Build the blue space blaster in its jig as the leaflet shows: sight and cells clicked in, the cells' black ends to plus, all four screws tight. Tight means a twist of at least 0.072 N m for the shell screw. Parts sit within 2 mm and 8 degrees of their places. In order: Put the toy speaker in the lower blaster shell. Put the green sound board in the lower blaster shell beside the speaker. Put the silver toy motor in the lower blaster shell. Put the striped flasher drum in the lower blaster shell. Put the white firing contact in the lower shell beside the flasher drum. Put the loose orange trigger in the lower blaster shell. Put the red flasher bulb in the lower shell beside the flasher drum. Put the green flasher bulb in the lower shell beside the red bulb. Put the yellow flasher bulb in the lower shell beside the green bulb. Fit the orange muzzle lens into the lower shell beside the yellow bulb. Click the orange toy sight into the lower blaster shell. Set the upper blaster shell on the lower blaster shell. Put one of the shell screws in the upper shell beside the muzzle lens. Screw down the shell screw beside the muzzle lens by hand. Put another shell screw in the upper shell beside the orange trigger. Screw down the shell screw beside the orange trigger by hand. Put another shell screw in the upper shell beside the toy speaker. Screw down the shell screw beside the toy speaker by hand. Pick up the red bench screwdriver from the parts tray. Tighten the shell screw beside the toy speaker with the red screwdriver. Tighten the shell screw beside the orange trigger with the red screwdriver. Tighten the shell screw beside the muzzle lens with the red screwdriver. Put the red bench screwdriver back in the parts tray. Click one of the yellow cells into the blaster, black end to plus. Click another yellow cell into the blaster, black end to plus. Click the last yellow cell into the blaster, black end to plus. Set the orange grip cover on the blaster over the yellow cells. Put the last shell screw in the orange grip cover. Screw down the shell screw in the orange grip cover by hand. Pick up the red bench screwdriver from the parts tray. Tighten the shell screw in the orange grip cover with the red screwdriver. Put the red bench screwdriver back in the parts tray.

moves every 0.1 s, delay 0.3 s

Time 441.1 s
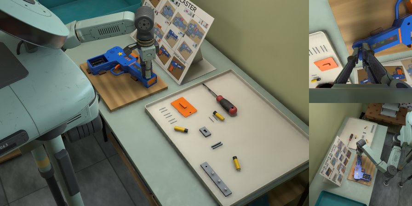C545 R489724525500600500472500596008e401684518

R498500502500444500500e495481494
R497500502500441500500
R497499502500440500500
R497499501500441500500
R496500500500442500500
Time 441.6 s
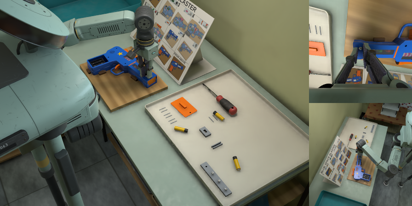C545 R488724526500600500432500574014e400679516

R496500499500440500500
R497500499500441500500
R497500498500442500500
R497500498500440500500e497494496
R498500497500440500500
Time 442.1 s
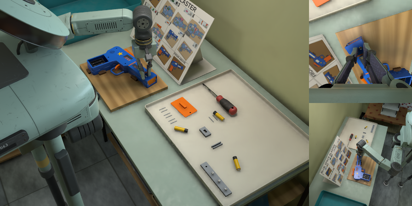C545 R486724526500600500407500464014e398669513

R499500497500442500500e498502500
R500499497501441500500e499499499
R501500497500442500500e499503501
R501500496500440500500e500497499
R502500497500441500500e501503502
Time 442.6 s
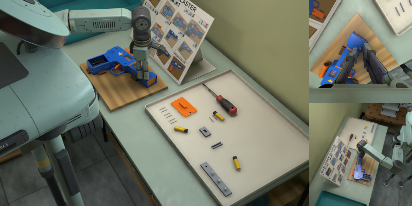C545 R485724525500600500487500401014e396664510

R502500497500440500500e502500501
R503500498500441500500e502504503
R503500499500441500500e504498501
R504500500500440500500e503503503
R503500500500442500500e503498501
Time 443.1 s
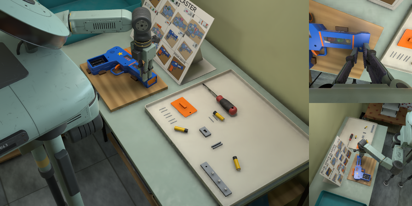C545 R486724523500600500581500441014e397665510

R503500501500440500500e503503503
R503500501500444500486e503499501
R502501501500463500500
R501500500500482500500
R500500500500498500500
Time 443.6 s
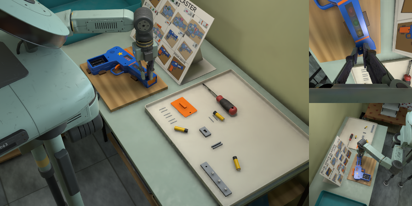C545 R488724523500600500590500544014e398665512

R500500500500509500500
R499500499500529500500
R497500499500548500500
R497500499500557500500
R496500500500560500500
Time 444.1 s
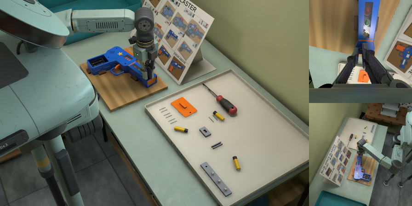C545 R488724524500600500572500570008e399664511

R497500501500559500500e498523506
R497500501500559500500
R497500502500560500500e498508501
R497500503500558500500e498501499
R498500503500558500500
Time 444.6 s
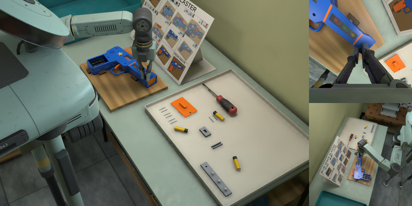C545 R487724523500600500597500477008e398674514

R499500503500558500500e498499499
R499500504500559500500
R500500504500559500500e500496499
R501500504500560500500e501497500
R501500503501558500500e503504502
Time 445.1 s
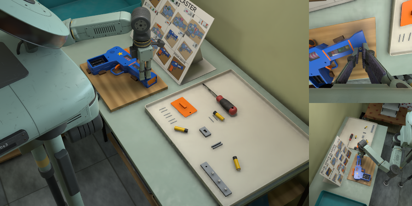C545 R485724524500600500525500403008e397678515

R502500503501558500500e503499501
R503500502500559500500e502498501
R503500502500560500500e503497501
R503500501500558500500e502496500
R503500500500559500500
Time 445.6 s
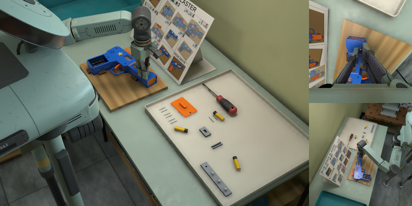C545 R486724526500600500427500431008e397678515

R503500500500560500500e503502502
R503500499500559500500e503498501
R503500498500559500500
R502500498500559500500
R502500497500555500500
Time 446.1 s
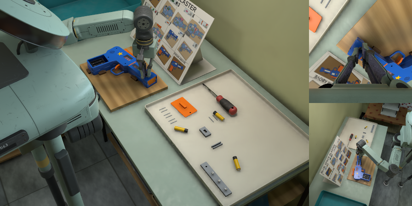C545 R488724526500600500405500533008e399678516

R501500498500535500500
R500500500500513500500
R500500500
hold
R500500500500499500514
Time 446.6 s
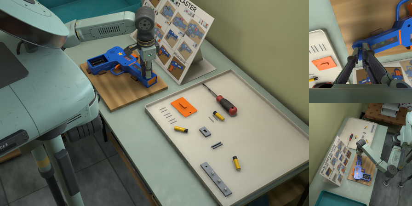C545 R489724525500600500471500596008e401682518

R500500500500499500506
R500500501500494500500
R499500502500475500500
R498499502500454500500e496484495
R498500502500444500500
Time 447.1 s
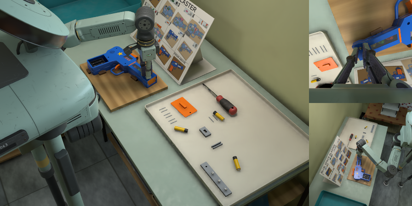C545 R489724525500600500472500596014e401683518

R498500502500440500500
R497500502500441500500
R496500501500441500500
R496500500500441499500
R497499500501440500500
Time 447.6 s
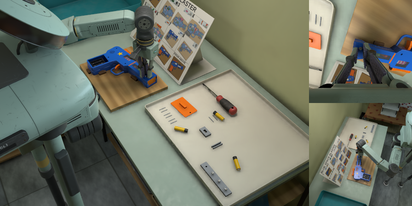C545 R488724526500600500413500549014e399676515

R497500499500441500500e497476490
R497500498500442500500e497490495
R497500497500440499500e496496496
R499500497500440499500e497505500
R499500497500441500500e499499499
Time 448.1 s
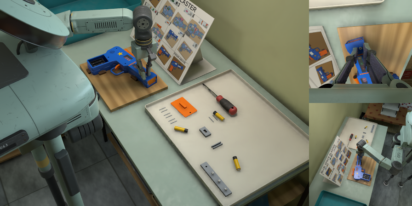C545 R486724526500600500415500447014e398665511

R500500497500441500500e500503501
R500500496500441500500e500498499
R501500496500441500500e501502501
R501500497500440500500e502498500
R502500498500441500500e502503502
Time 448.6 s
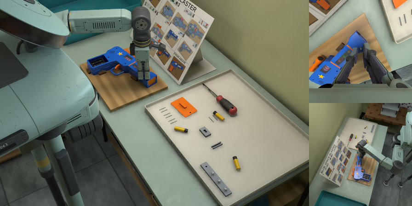C545 R485724525500600500508500400014e396665510

R503500498500440500500e503498501
R504500499500440500500e503503503
R504500500500440500500e503498501
R503500500500440500500e502499501
R503499501500440500500e503497501
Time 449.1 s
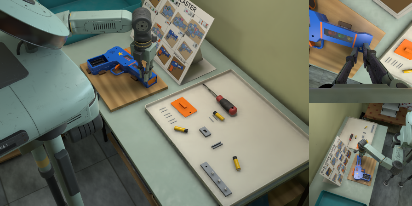C545 R486724523500600500591500459014e397665511

R503500501500445500486e503499501
R502501501500462500500
R501501500500482500500e501499500
R500500500500497500500
R499500500500510500500
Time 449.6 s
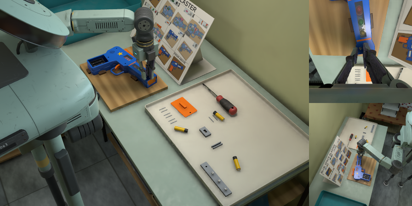C545 R488724523500600500585500553014e399664511

R498500499500530500500
R497500499500548500500
R497500499500557500500
R497500500500559500500e498525507
R497500501500559500500
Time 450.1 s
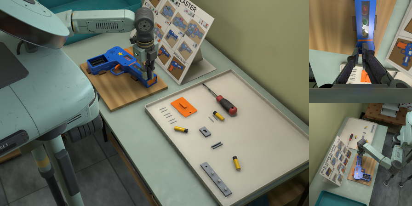C545 R488725523500600500577500564008e399666512

R497500501500560500500
R497500502500559500500e497503499
R497500503500559500500
R498500503500558500500e499499499
R499500504500559500500e499497499
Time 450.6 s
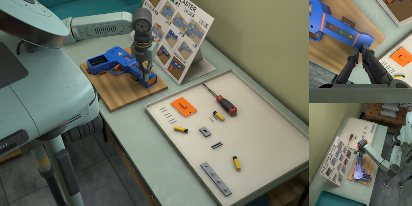C545 R486725523500600500590500457008e398677515

R499500504500560500500e501503501
R500500504500560500500e501498500
R501500504500559500500e501498500
R502500503500560500500e502500501
R502500503500559500500e503499501
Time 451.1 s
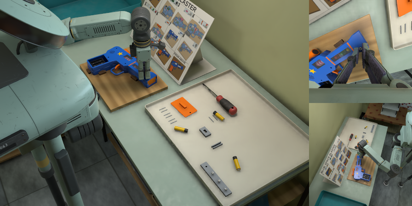C545 R485725525500600500504500400008e397678515

R503500502500560500500
R503500502501559500500e503501502
R503500501500560500500e502495500
R503500500500559500500
R503500499500559500500e504502502
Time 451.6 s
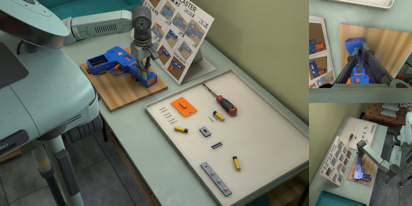C545 R486725526500600500414500449008e398678515

R503500499500560500500e502499501
R503500498500559500500
R502500498500560500500
R502500497500556500500
R501500498500534500500
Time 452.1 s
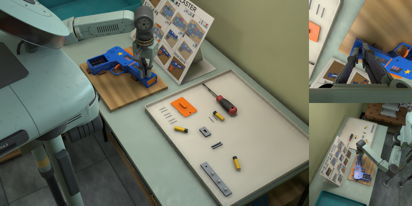C545 R488725526500600500409500542008e400678516

R500500499500515500500
hold
hold
R500499500500498500514
R500499501500494500506
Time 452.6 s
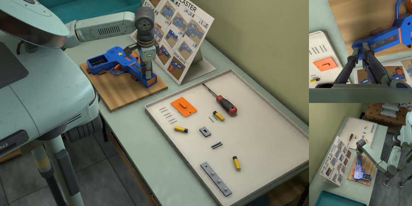C545 R489725525500600500471500596008e401683518

R499499502500475500500
R498500502500454500500e496484495
R498500502500443500500
R498500502500441500500
R497500502500440500500
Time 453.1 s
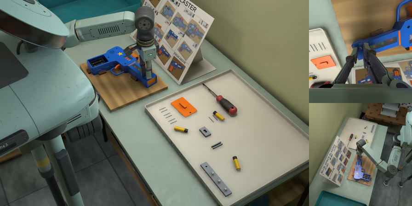C545 R489724525500600500466500594014e401682517

R496500501500441500500
R496500500500441499500
R497500500500440499500
R497500499500441500500
R497500498500441500500e497490495
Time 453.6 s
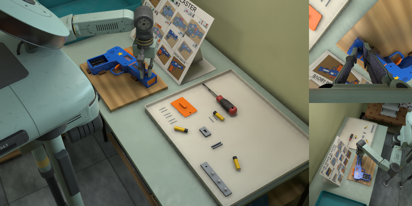C545 R487724526499600500400499509014e399672514

R497500497500441500500e497493496
R498500497500441500500e499499499
R499500497500441500500e499499499
R500500497500440499500e499502500
R500500497500440500500e499499499
